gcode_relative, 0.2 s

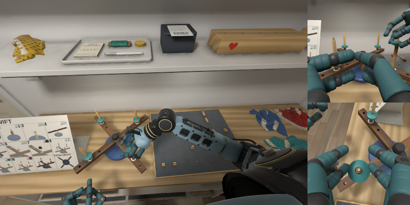R 382 -24 207, 14 72 -68, 98 -18 0, 31, tips 19 -24 131, 19 23 131, -19 24 131, -19 -24 131. L 320 135 192, 89 -43 16, -43 -90 0, 0, tips 1 0 133, 19 -13 105, -19 -13 106, -19 13 105. Base. Head -24 46. Camera 125 -33 724, 64 -28 -72, -41 -91 0

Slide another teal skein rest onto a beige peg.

T1 G91 G1 X0.4 Y0.0 Z-5.0 A0.0 B0.0 C0.0 S31.0
T1 M100 (middle) 0.0 -1.0 -0.5
T2 G91 G1 X0.0 Y0.0 Z0.0 A0.0 B0.0 C0.0 S0.4
